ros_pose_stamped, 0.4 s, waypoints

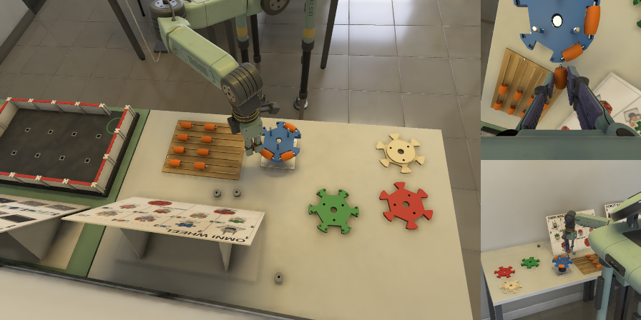R 734 9 122, 1 0 -100, 86 51 1, 22. Base. Camera 1153 135 838, -45 -18 -88, -17 98 -12
pose: {position: {x: 0.7341, y: 0.0086, z: 0.1217}, orientation: {x: 0.495, y: 0.869, z: 0.001, w: 0.003}}
gripper: {position: 0.0222}
base: {forward: 0.0000, left: 0.0000, turn_left: 0.000}

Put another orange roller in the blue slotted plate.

pose: {position: {x: 0.6987, y: 0.1075, z: 0.1675}, orientation: {x: 0.191, y: 0.982, z: 0.001, w: -0.001}}
gripper: {position: 0.0003}
